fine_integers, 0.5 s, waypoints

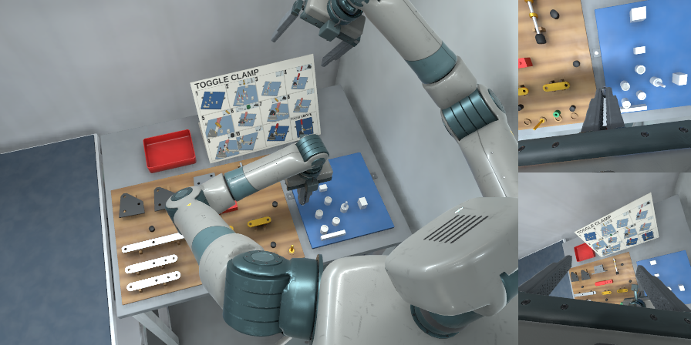R 683 220 557, 23 43 -87, -2 -89 -45, 128. L 505 167 123, -1 0 -100, 38 -92 -1, 6. Camera -100 211 1292, 50 8 -86, 13 -99 -1
68306,22040,55681,-26652,1055,-3083,12800,50546,16736,12284,-30759,-6135,96,637

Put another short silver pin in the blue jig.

68282,22057,55699,-26649,1054,-3083,12800,50677,10776,7611,-30864,-6008,22,42
